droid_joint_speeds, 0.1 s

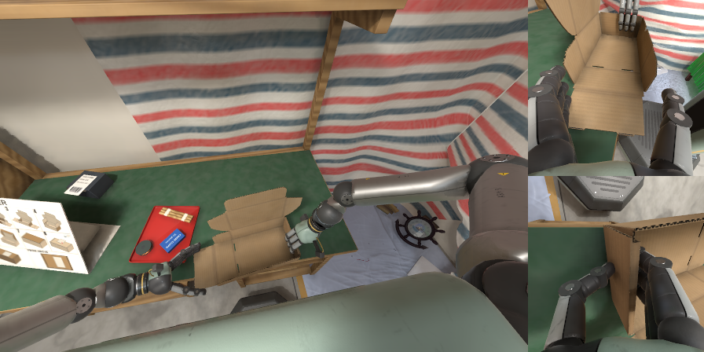R joints 74 58 -116 120 -41 -10 43, 343 -172 780, -5 38 -92, -12 92 38, 2, tips 0 -9 142, 23 11 149, 0 11 149, -23 11 147. L joints 17 74 -78 104 -4 39 116, 314 189 803, 17 -94 -31, -98 -18 -1, 126, tips 0 76 145, 23 -74 146, 0 -74 146, -23 -74 147. Torso joints 765. Base. Head -10 50. Camera 129 -12 1487, 63 -11 -77, -17 -99 0

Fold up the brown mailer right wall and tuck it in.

[0.02, -0.09, 0.00, -0.11, -0.06, 0.11, -0.16, 1.00, 0.000, 0.000, 0.000, 0.000, 0.000, 0.000, 0.000, 0.000, 0.000, 0.000, 0.000, 0.000, -0.01, 0.02, 0.01, 0.04, -0.01, -0.06, 0.07, 0.00, 0.000, 0.000, 0.000, 0.000, 0.000, 0.000, 0.000, 0.000, 0.000, 0.000, 0.000, 0.000, 0.000, 0.000, 0.000, 0.00, 0.00, 0.00]
